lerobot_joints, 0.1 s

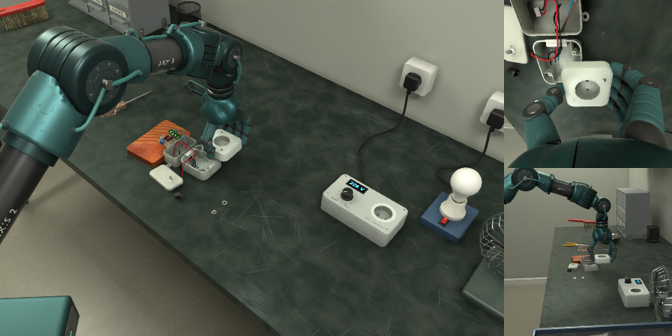R joints -53 51 67 0 62 2, 449 568 64, 0 0 -100, 63 78 0, 69, tips 0 -45 144, 35 39 147, 12 42 147, -12 42 147, -35 38 147. Camera 457 -314 840, 5 71 -70, 100 -6 2
{"j1.pos": -52.9, "j2.pos": 50.7, "j3.pos": 67.2, "j4.pos": -0.3, "j5.pos": 62.0, "j6.pos": 1.9, "grip.pos": 55, "thumb_x.pos": 0.0, "thumb_y.pos": -45.1, "thumb_z.pos": 144.4, "index_x.pos": 34.5, "index_y.pos": 39.4, "index_z.pos": 146.6, "middle_x.pos": 11.5, "middle_y.pos": 42.1, "middle_z.pos": 146.6, "ring_x.pos": -11.5, "ring_y.pos": 42.0, "ring_z.pos": 146.6, "little_x.pos": -34.5, "little_y.pos": 38.1, "little_z.pos": 146.6}

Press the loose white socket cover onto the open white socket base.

{"j1.pos": -53.0, "j2.pos": 50.7, "j3.pos": 67.5, "j4.pos": -0.6, "j5.pos": 61.7, "j6.pos": 2.4, "grip.pos": 43, "thumb_x.pos": 0.0, "thumb_y.pos": -14.3, "thumb_z.pos": 137.9, "index_x.pos": 34.5, "index_y.pos": 27.0, "index_z.pos": 145.0, "middle_x.pos": 11.5, "middle_y.pos": 25.7, "middle_z.pos": 144.6, "ring_x.pos": -11.5, "ring_y.pos": 26.0, "ring_z.pos": 144.6, "little_x.pos": -34.5, "little_y.pos": 27.2, "little_z.pos": 145.4}
